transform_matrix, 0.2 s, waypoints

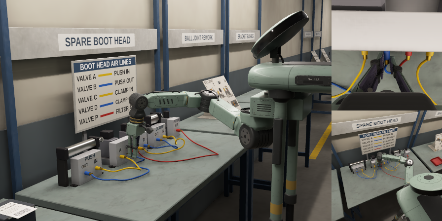R 768 99 50, 14 0 -99, 1 -100 0, 13. Base. Camera -225 1637 576, 46 -87 -18, -88 -47 -2
matrix: 0.990 0.013 0.138 0.768 0.014 -1.000 0.000 0.099 0.138 0.002 -0.990 0.050; gripper: 0.013
base: 0.000 0.000 0.000

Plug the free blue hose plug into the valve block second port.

matrix: 0.991 0.006 0.135 0.786 0.007 -1.000 -0.006 0.099 0.135 0.007 -0.991 0.050; gripper: 0.000
